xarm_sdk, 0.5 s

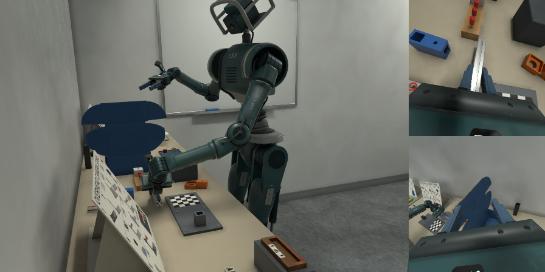R 446 -288 408, 81 51 -30, 53 -85 0, 66. L 507 164 35, -1 -74 -68, -100 1 0, 19. Base. Camera 687 1405 526, -30 -93 -22, -95 31 -3
right.set_servo_cartesian([445.7, -288.1, 408.4, -180.0, -72.5, 32.1])
right.set_gripper_position(506)
left.set_servo_cartesian([507.1, 164.2, 34.9, -179.9, -47.4, -90.9])
left.set_gripper_position(150)
base.move(0.0, 0.0, 0.0)

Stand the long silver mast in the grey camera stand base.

right.set_servo_cartesian([445.3, -288.0, 408.6, -180.0, -72.5, 32.0])
left.set_servo_cartesian([507.5, 175.8, 51.4, -180.0, -47.7, -90.9])
left.set_gripper_position(69)
base.move(-0.1, 0.0, 0.0)
